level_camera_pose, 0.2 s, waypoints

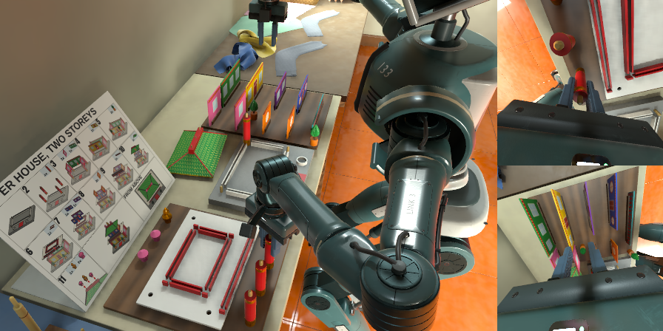R 59 516 1206, 0 100 0, 95 0 -30, 30. L 45 678 519, 0 100 0, -67 0 74, 21. Base. Camera 749, 0 65 76, 100 0 0
R515629551500600500595500470030 L511670380500600500433500574021 B500500500

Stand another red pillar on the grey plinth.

L511666380500600500433500574000
